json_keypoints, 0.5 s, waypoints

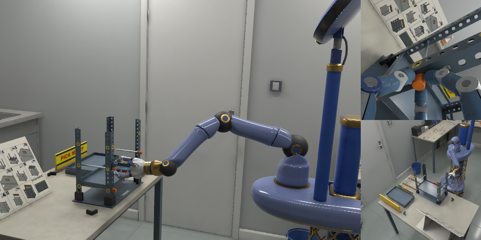R 802 289 179, 99 2 -15, 10 -87 49, 17, tips 0 -18 146, 12 7 145, -16 10 147. Base. Camera 9 1725 738, 32 -93 -20, -94 -33 3
{"arm": {"points": [683.4, 286.4, 197.6, 800.2, 305.5, 170.2, 803.8, 273.1, 188.6], "thumb": [0.0, -17.6, 146.1], "index": [11.9, 7.1, 145.1], "middle": [-16.1, 9.5, 146.5]}, "base": [0.0, 0.0, 0.000]}

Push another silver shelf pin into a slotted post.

{"arm": {"points": [680.0, 286.8, 195.8, 796.1, 314.6, 164.1, 801.3, 263.3, 193.4], "thumb": [0.0, -27.1, 146.0], "index": [24.9, 14.1, 146.1], "middle": [-23.4, 13.7, 146.0]}, "base": [-0.5, 0.1, 0.000]}
